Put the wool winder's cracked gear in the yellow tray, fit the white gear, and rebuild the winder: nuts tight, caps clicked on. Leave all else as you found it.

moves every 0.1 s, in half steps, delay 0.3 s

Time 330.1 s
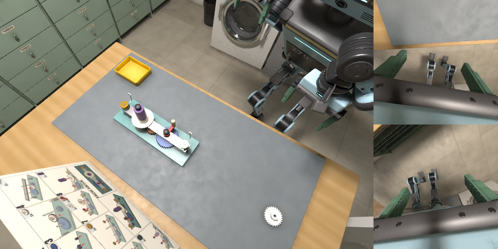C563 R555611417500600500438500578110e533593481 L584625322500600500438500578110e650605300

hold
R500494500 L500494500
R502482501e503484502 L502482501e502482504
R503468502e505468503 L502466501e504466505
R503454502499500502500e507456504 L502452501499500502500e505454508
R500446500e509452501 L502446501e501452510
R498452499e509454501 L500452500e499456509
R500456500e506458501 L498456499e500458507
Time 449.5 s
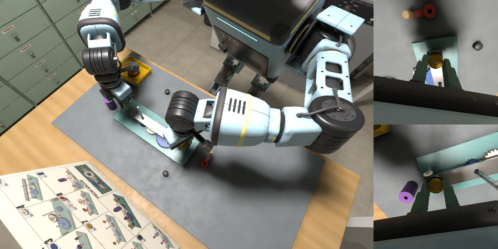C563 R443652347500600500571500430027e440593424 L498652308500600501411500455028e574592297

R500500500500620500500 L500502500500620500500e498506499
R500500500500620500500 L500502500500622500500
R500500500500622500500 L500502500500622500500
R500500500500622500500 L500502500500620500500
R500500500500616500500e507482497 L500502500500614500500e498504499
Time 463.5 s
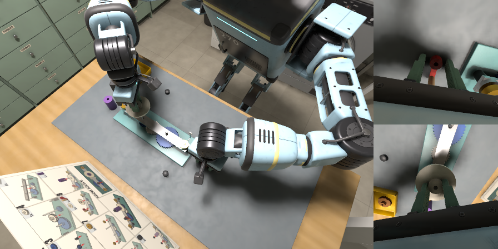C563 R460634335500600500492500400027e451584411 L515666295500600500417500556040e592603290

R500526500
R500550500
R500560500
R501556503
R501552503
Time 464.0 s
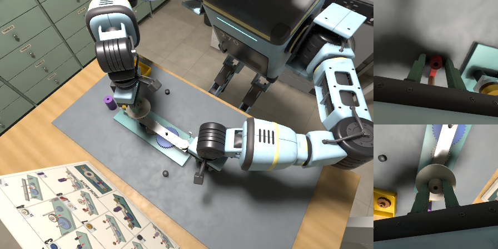C563 R460637334500600500492500400027e451585411 L515666295500600500417500556040e592603290

R500546500
R500532500
R502520501
hold
hold
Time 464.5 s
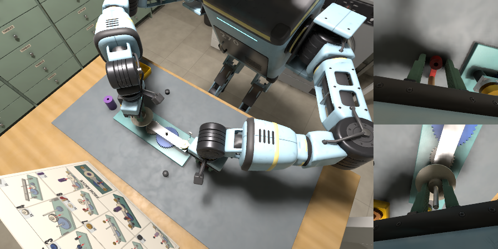C563 R460651335500600500492500400027e449592411 L515666295500600500417500556040e592603290

hold
R500502500500500500523 L499500502500500500475
hold
L500500500
hold
R500500500
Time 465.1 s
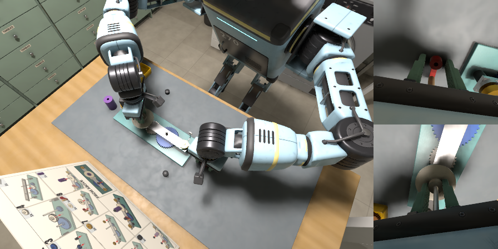C563 R460654335500600500492500400029e449593411 L515666295500600500417500556036e592603290

hold
R498488503 L500488500500500500490
R492466505 L499464502
R477446512 L491438506
R457438525 L480418514
R434448539 L465410523
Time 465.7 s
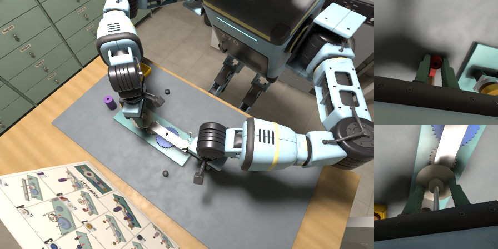C563 R460653335500600500492500400050e448593411 L515666295500600500417500556023e592603290

R418466546 L450416535e448452520
R412488549e474494550 L437434546
R411504554 L427452554
R419522549 L421472557501502498500
R431540540 L417496560
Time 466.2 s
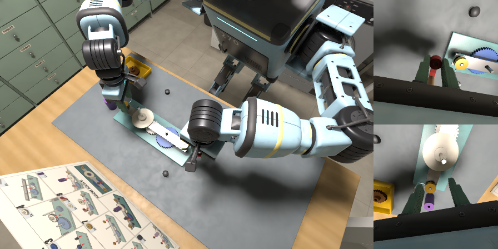C563 R446640342500600500492500400050e444588419 L508645300499600500417500556023e585593293

R451544526 L426518553
R473540514 L442536542
R490530505 L462542528
L479540515499500502500
L492526505
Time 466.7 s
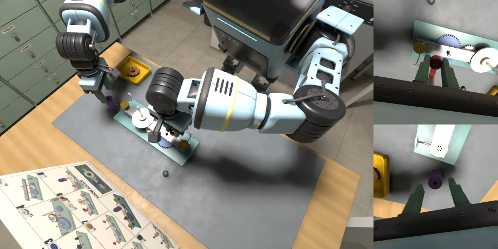C563 R427647354500600500492500400050e438591430 L487640315501600500418501557023e563590302

L499512502
hold
R500500500
hold
R500512500
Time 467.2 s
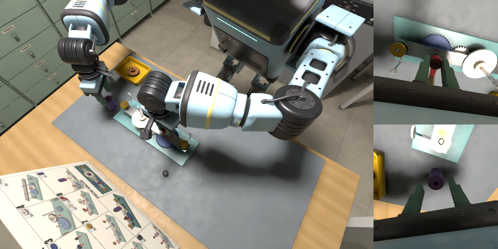C563 R425650354500600500492500400050e438593430 L482648319500600500418500557023e558594305

R498532499 L503500499500498500500
R498544499 L504504498
R500542500 L503512499
R502532501 L502514501
R500522500
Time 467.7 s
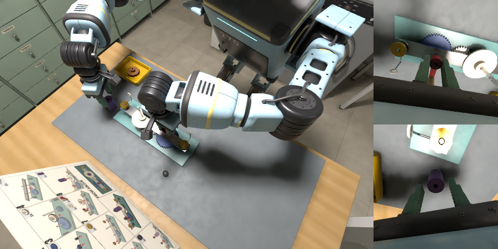C563 R425655354500600500492500400050e437595430 L482648319500600500417500556023e558594305

R500512500
hold
hold
hold
L500516500
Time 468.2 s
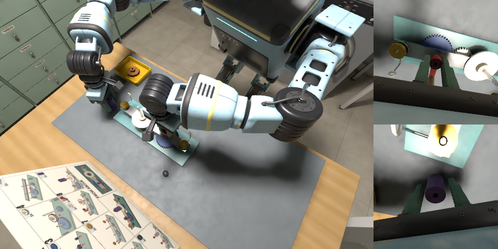C563 R425661354500600500492500400050e437598430 L482650319500600500417500556023e558595304

L500528500
L500526500
L500514500
hold
hold
R500500500500500500475 L500502500500500500515
